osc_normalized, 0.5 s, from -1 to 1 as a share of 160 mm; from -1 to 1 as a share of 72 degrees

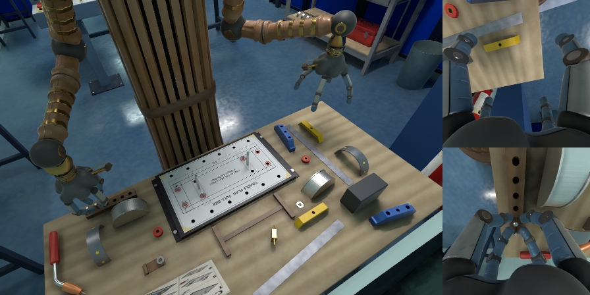R 218 -475 55, 0 0 -100, 70 -71 0, 29, tips 0 -24 179, 24 0 179, 0 24 179, -24 0 179. L 283 520 175, 0 0 -100, -87 -50 0, 195, tips 0 110 179, 110 0 179, 0 -110 179, -110 0 179. Base. Camera 839 -232 813, -60 28 -75, 48 87 -6

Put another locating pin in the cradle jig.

[0.001, -0.003, -0.085, 0.000, 0.000, 0.000, 0.70, 0.000, 0.000, 0.000, 0.000, 0.000, 0.000, 0.000, 0.000, 0.000, 0.000, 0.000, 0.000, 0.000, 0.000, 0.000, 0.000, 0.000, 0.000, -1.00, 0.000, 0.000, 0.000, 0.000, 0.000, 0.000, 0.000, 0.000, 0.000, 0.000, 0.000, 0.000, 0.000, 0.000, 0.000]
